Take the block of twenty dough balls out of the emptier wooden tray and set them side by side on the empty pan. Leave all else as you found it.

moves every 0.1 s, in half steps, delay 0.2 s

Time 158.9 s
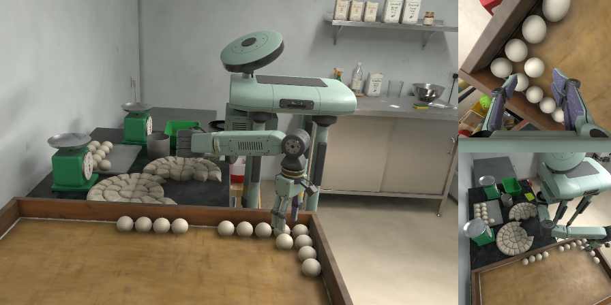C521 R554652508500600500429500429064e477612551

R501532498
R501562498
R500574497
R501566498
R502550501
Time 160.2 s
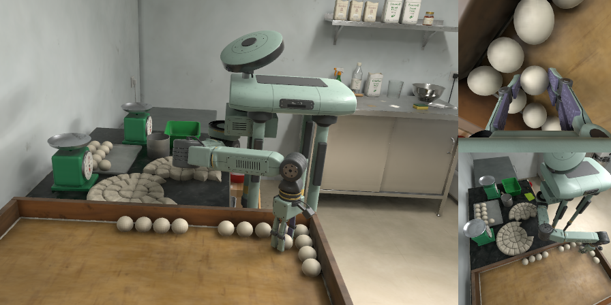C521 R554670508500600500429500429046e474620549

hold
R500500500500500500497
R500500500500500500496
R500500500500500500509
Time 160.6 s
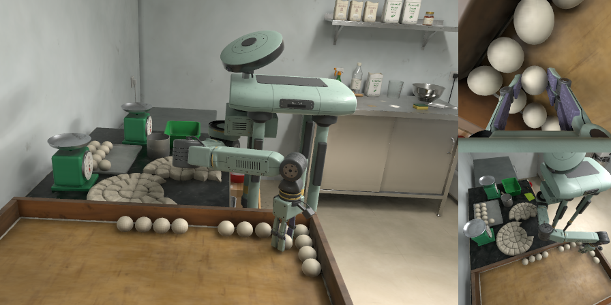C521 R554670508500600500429500429045e474620549

hold
hold
hold
hold
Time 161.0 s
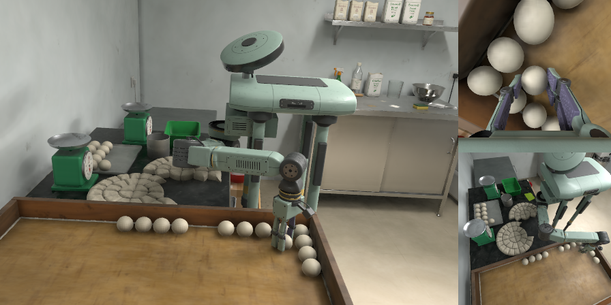C521 R554670508500600500429500429044e474620549

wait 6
R502470501
R499438502
R483406505
R459398506500502500500e480462522
R423408513500508500500
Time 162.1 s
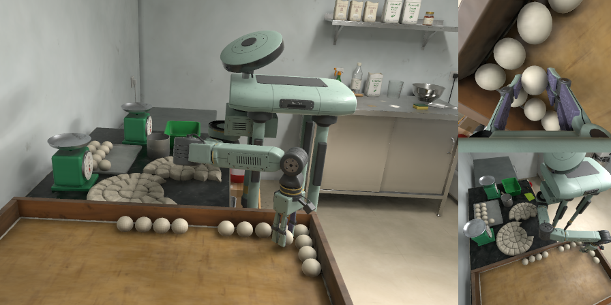C521 R554662509500600500429500429044e475614551

R393434520503516500500
R375462523502528501500
R370482522502540501500
R368494526502550501500
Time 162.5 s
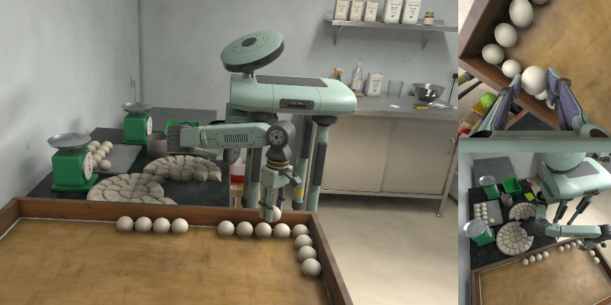C521 R537645512500600500424500435044e461609560

R366500527502556501500
R371502528500558500500e417502580
R371500528500560500500e423504582
R377500533502558501500
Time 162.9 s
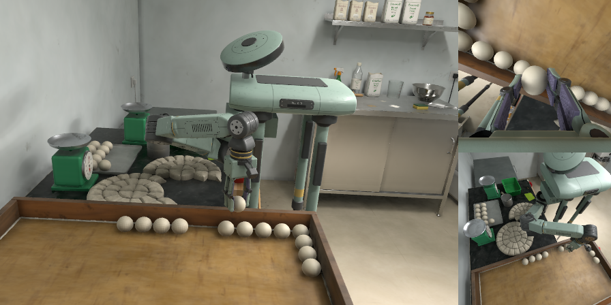C521 R510643518500600500406500466044e442608576

R380500543502556501500
R392502563502556501500
R402500583502558501500
R413498594502556501500
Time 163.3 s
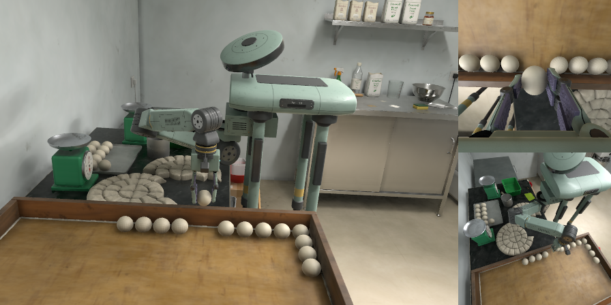C521 R485643526500600499400500507044e428608597

R413498600502558501500e464504630
R414500603501558498500
R417500602501558498500
R417498602503558500500
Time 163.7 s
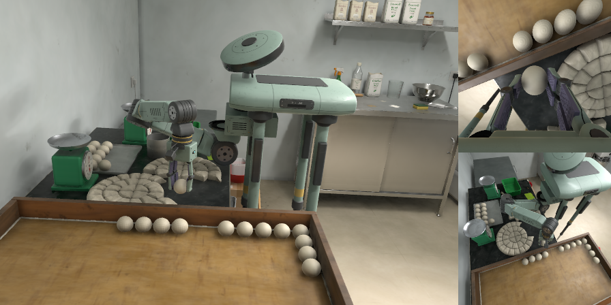C521 R467643546500600499411500546044e421608624

R421498600502556501500
R418500601502558501500e514518628
R418502598503558500500
R416502600503558500500e539506622
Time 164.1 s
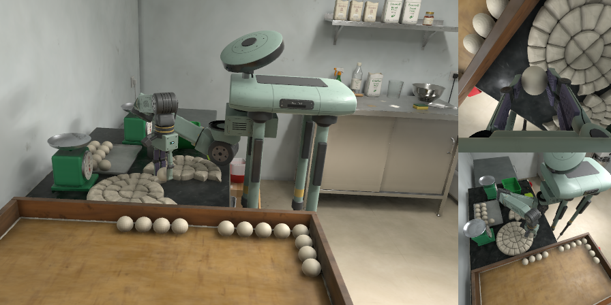C521 R450643567500600499437501578044e422611652

R421498600503556500500e561482622
R419498599502556501500
R412498599502558501500
R410500597500556500500
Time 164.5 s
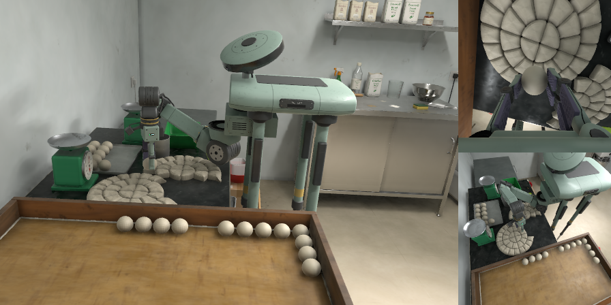C521 R433643588500600500474500597044e433610676

R412500599500558500500
R416500597502556501500
R418500598502556501500
R415500598502558501500e536504536
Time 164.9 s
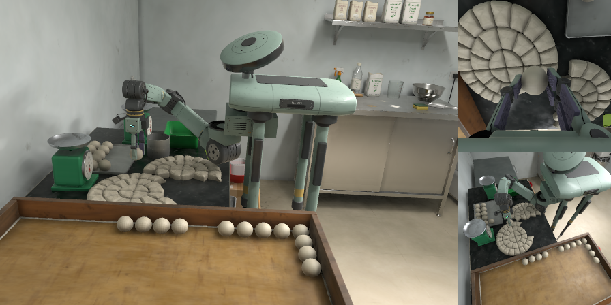C521 R416643609501600499515501599044e444613691

R417500595502556501500e526504525
R416500594502552501500
R421504590502542501500
R426516584502530501500e519484508
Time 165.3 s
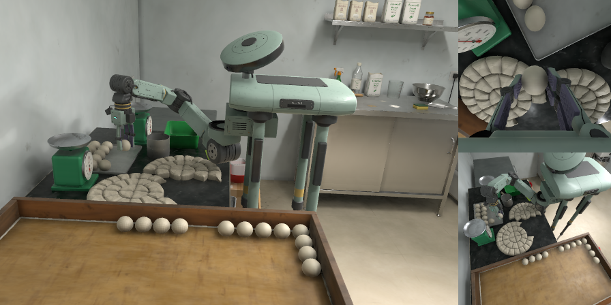C521 R399643629501600499553500585044e450614697

R429530577502520501500e516486505
R439542561502510501500e503508505
R450554547e492528507
R467566525500500503500e494534511
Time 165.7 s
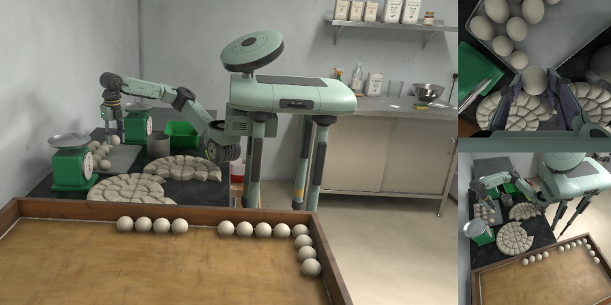C521 R384647647501600499569500572044e452613699

R483572512e497536513
R493566499e499534512
R497556495
R498546493
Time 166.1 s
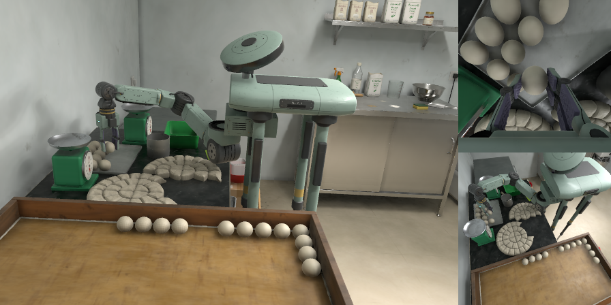C521 R378661652500600499570500571044e452620701

R499540494
R498528496
R498518499500500500516
R498510499
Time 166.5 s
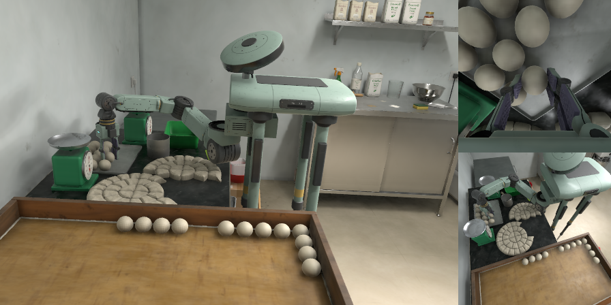C521 R378670651500600500570500572044e451624702

R500504500
hold
hold
hold
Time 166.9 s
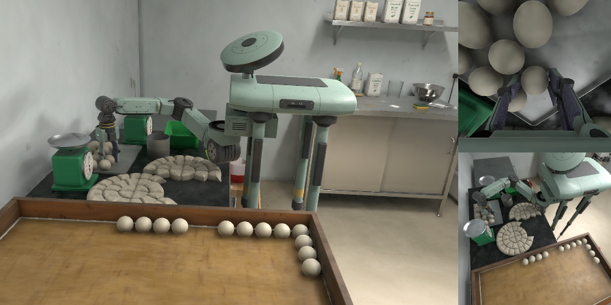C521 R377672651500600500570500572059e451625702

hold
hold
R501464498
R505426497
R518396484
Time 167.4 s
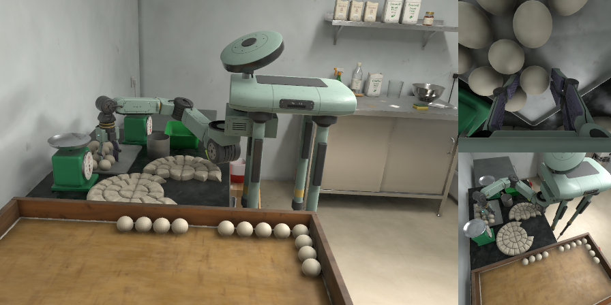C521 R377670651500600500570500572061e451623702

R534390466500498500500
R557404443500492500500
R575430424501484498500
R588458414501472498500e500478490
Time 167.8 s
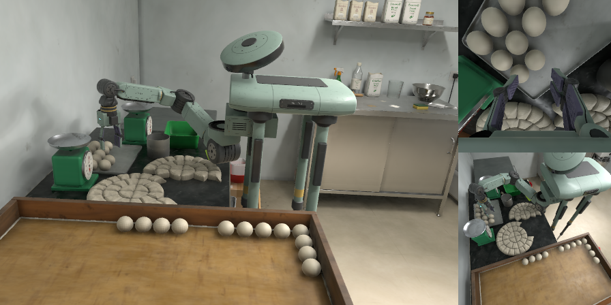C521 R384649644499600500568501573060e453612698

R596478408501460498500
R596494408498450499500
R594502406498444499500
R593506408500444497500
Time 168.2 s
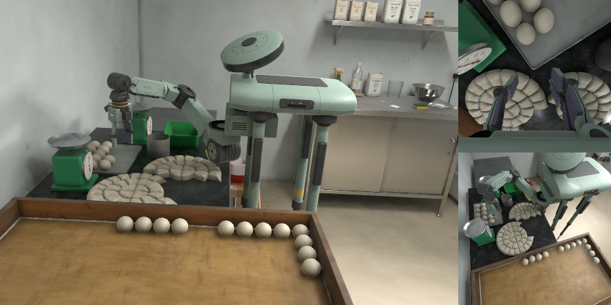C521 R403642625499600500547500588061e452608696

R594506406500444497500
R593502405500442497500
R590500408498442499500e449498445
R590502408498444499500
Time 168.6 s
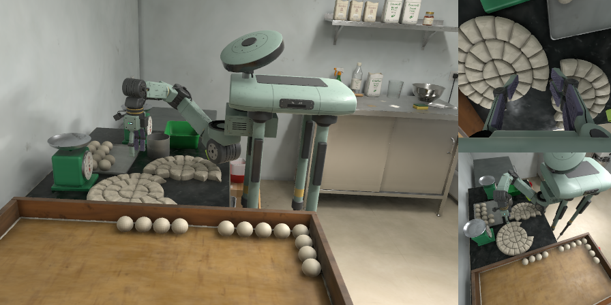C521 R422643606499600501508499600061e445607689

R593502408498444496500
R593502408500442497500
R592500409498442499500
R594500413498442499500
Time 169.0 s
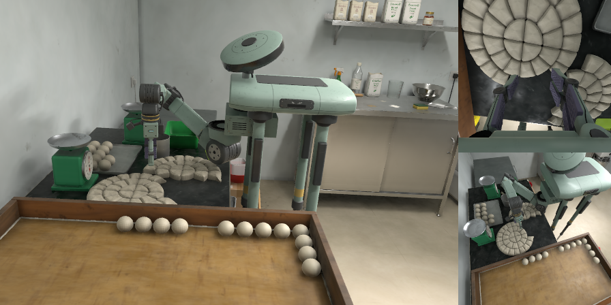C521 R441643587499600501468499595061e435604674

R598498414500442497500e452502380
R598500414498442496500e451516362
R599502413498442496503e465510357
R601504414498444496500e486496359
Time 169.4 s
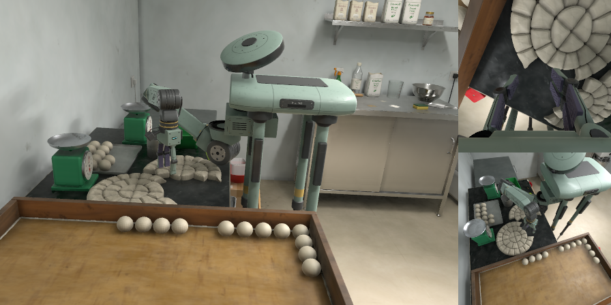C521 R460642569500600501433500574061e426603649

R601504414498444496500e491516347
R600506416497444495500e500528345
R600508416498442493500
R602504420497444495500
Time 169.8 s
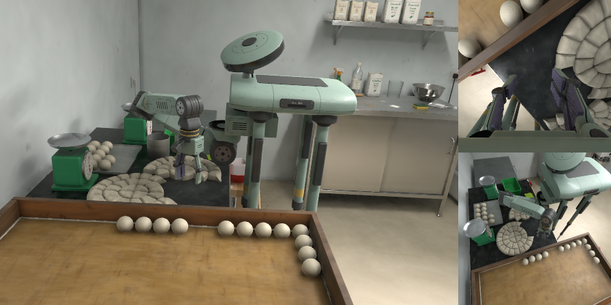C521 R481643551502600500409502541064e423605618

R603498418497444495500
R603498415495444493500
R601500411495444493500
R598502412492444494500e568520391
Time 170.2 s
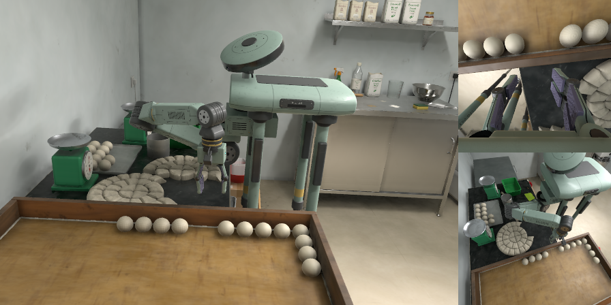C521 R502643534506600501400506501064e433605591

R601502411492442494500e576524394
R599504413492444494500
R597502416494446495500
R599502413494444495500
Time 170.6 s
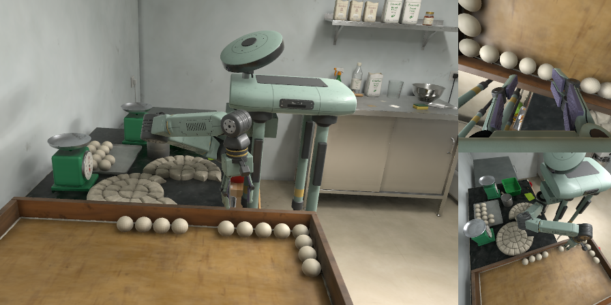C521 R522643516509600501408509462064e449609569

R599502410491444495500
R602504410490446497500
R599506413491454498500e621504453
R595510415493464499500
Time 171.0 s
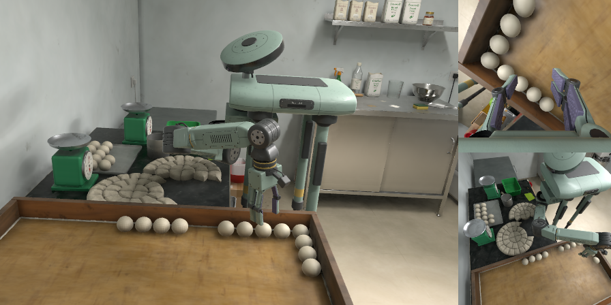C521 R543644498512599501430509429064e471612553

R583516418494478498500
R570524431494488498500
R550528450496496499500
R532528469
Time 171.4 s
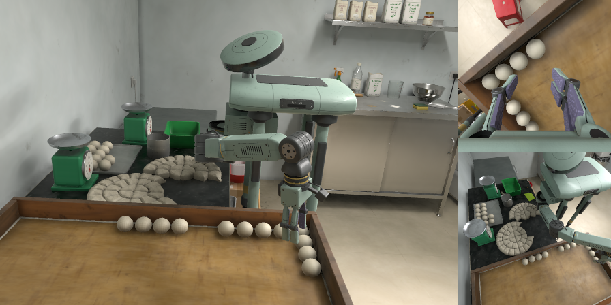C521 R561647482512599502446508417064e498614546

R516524482
R506518489497500500500
R501514493
hold
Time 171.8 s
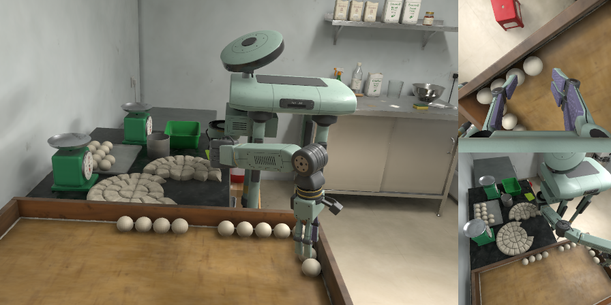C521 R566652477512599501446507416064e505617545

hold
hold
hold
R503528502
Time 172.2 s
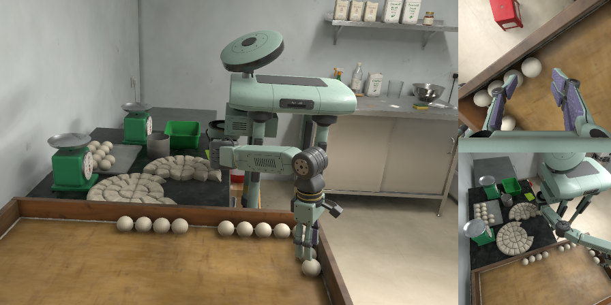C521 R566653477512599500446507416064e505617545

R508558503
R509568502
R507556498
R496532486
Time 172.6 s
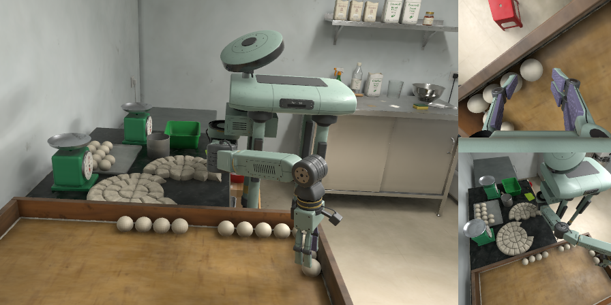C521 R567662477512599500446507416064e502621544

R486516479
R493514489
R506522505500500500480
R508520509
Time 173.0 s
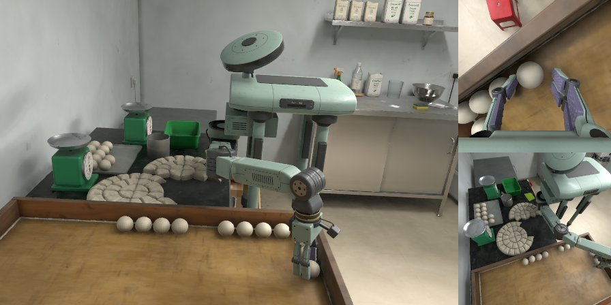C521 R566667475512599501446507416064e502624543

hold
R500502500
hold
hold
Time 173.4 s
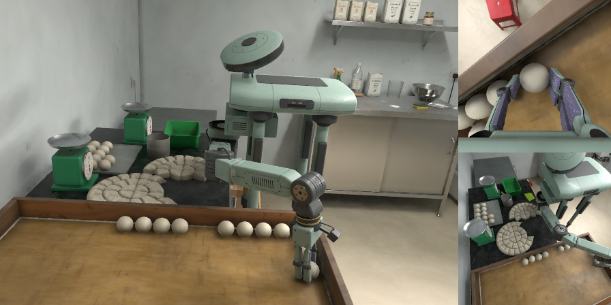C521 R567670476512599500446507416051e501625543

hold
hold
hold
hold
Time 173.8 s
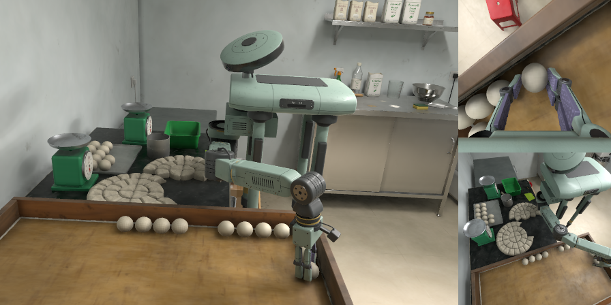C521 R567670476512599501446507416045e501625543

hold
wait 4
R502472501
R499440502
R491406505
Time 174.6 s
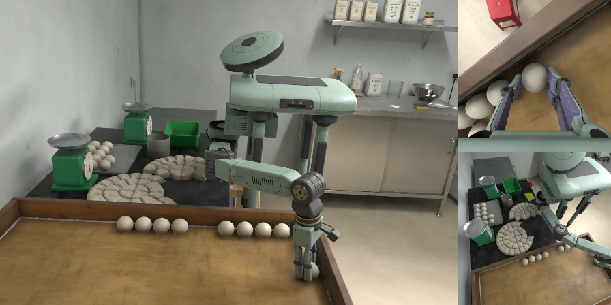C521 R567668476512599501446507416044e502624543

R476394514
R445408531500504500500
R413436549500510500500
R389462563503522500500
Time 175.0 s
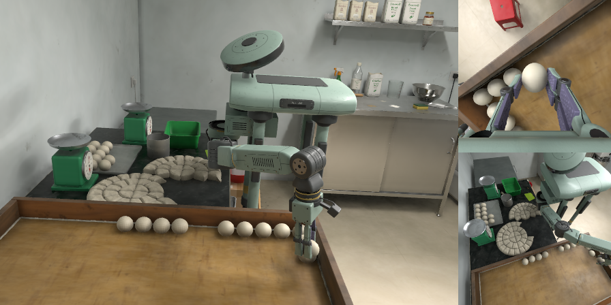C521 R562648479512599500446507416044e499615546

R383480571506532499500
R380492571506542499500
R381500569508550499500
R379502573508556499500
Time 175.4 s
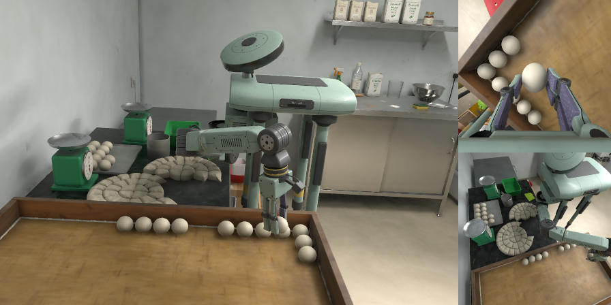C521 R539643493513599498429508430044e470610555

R383502571507556498500
R383500571507556498500
R383500571507556498500e404498595
R385500572504556498500e413500604
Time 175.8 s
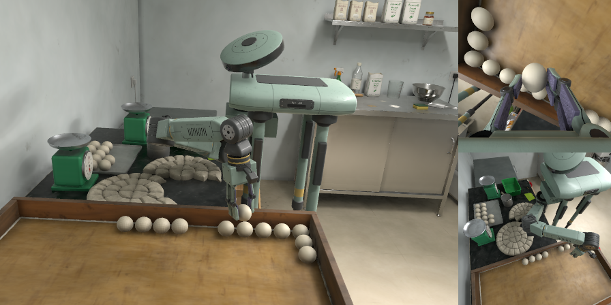C521 R514643508513599497408511463044e446608572

R383502574504556498500
R383502571504556498500
R386500570504556498500
R396498581501556498500
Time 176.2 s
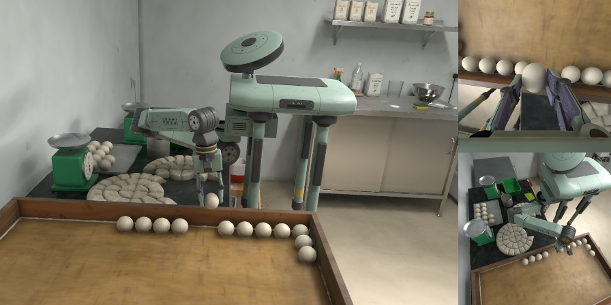C521 R490643523513599493401513502044e429608596

R407496595501556498500e462502635
R414498608503558500500e471506643
R420500610503558500500
R422500609504558501500
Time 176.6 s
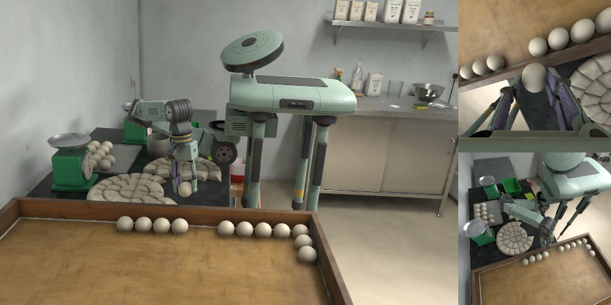C521 R471643542511599489410514540044e421608624

R423498607504556501500
R422500609504556501500
R419500612504556501500e531518634
R418500614506558502500e539520628
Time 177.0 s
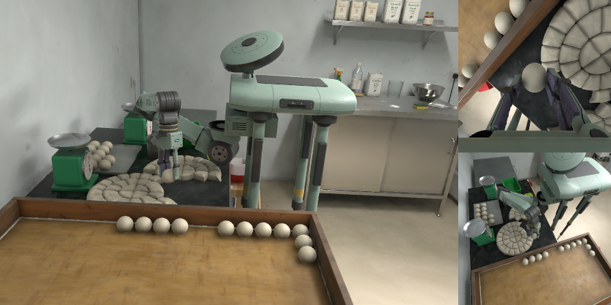C521 R455643565505599487433513573044e423610654

R419500612508558503500
R417500608506558505500
R416502607506556505500
R414502608508556506500e570498589
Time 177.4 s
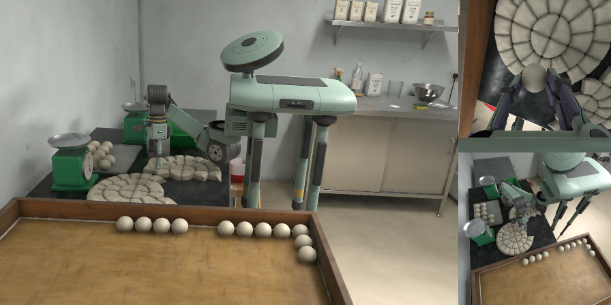C521 R439643588498599489467510594044e433613679

R417502608508556506500e583478578
R416498607506558505500e582478567
R416496607505558504500e566490552
R416498607503556505500e553500542
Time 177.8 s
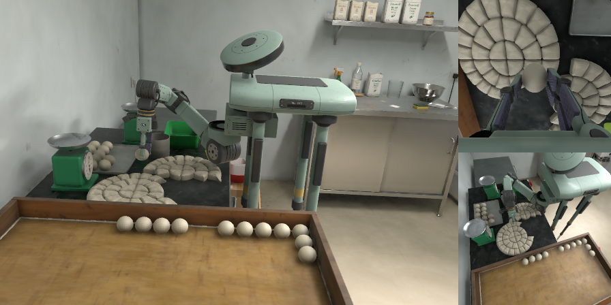C521 R422643610492600496507505600044e449612695

R413500610503558505500e548500536
R415500611501558506500e542506531
R416502610499554504500
R419506606498546503500
